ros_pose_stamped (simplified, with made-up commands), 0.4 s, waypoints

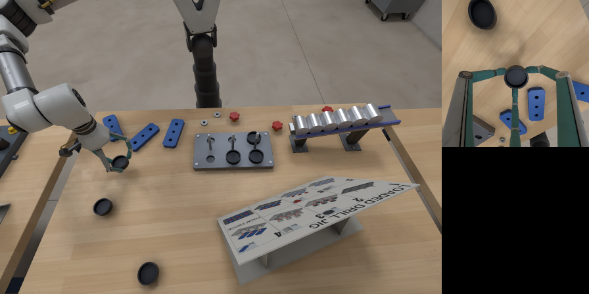R 478 -421 60, 0 0 -100, -100 -4 0, 50, tips 0 -30 198, 29 16 199, -28 15 199. Base. Camera 907 -147 679, -53 12 -84, 27 96 -3
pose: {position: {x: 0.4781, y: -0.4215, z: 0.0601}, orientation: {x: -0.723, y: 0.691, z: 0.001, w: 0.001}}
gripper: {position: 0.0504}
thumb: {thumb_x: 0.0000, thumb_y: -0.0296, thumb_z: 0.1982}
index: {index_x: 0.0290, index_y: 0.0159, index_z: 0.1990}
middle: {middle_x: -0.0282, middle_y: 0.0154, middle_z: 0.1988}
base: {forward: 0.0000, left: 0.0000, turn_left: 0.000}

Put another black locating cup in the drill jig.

pose: {position: {x: 0.4107, y: -0.2849, z: 0.0865}, orientation: {x: -0.749, y: 0.662, z: 0.001, w: 0.000}}
gripper: {position: 0.0354}
thumb: {thumb_x: 0.0000, thumb_y: -0.0191, thumb_z: 0.1960}
index: {index_x: 0.0100, index_y: 0.0079, index_z: 0.1940}
middle: {middle_x: -0.0092, middle_y: 0.0074, middle_z: 0.1938}
base: {forward: -0.0001, left: -0.0001, turn_left: 0.000}
